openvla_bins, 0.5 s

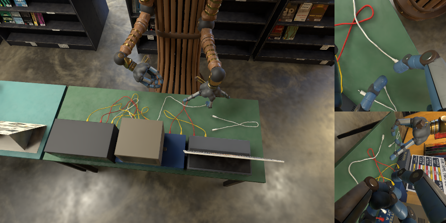R -50 -177 1273, 84 52 18, -19 58 -79, 0, tips 0 17 152, 17 0 178, 0 -24 111, -17 1 178. L 256 -75 1323, -4 43 90, -10 -90 42, 25, tips 0 22 163, 143 0 160, 0 -23 163, -146 0 158. Base. Camera 2061, -3 -41 -91

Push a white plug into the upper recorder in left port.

128 128 128 128 128 128 0 128 128 130 128 128 128 128 128 128 128 128 128 158 123 142 130 126 99 33 128 128 128 128 128 128 128 128 128 128 128 128 128 128 128
